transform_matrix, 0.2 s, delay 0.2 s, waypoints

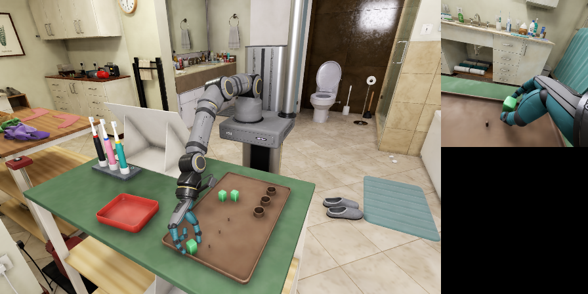R 723 128 29, 18 53 -83, 95 -31 0, 21, tips 13 16 104, 12 63 106, 5 36 62. Base. Camera 1044 420 507, -78 -46 -43, -49 87 -4
matrix: 0.257 0.950 0.176 0.723 0.788 -0.311 0.531 0.128 0.560 0.002 -0.829 0.029; gripper: 0.021; thumb: 0.013 0.016 0.104; index: 0.012 0.063 0.106; middle: 0.005 0.036 0.062
base: 0.000 0.000 0.000

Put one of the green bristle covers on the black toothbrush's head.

matrix: 0.253 0.953 0.169 0.723 0.794 -0.304 0.527 0.129 0.553 0.001 -0.833 0.027; gripper: 0.013; thumb: 0.012 0.021 0.104; index: 0.012 0.056 0.106
base: 0.000 0.001 0.000
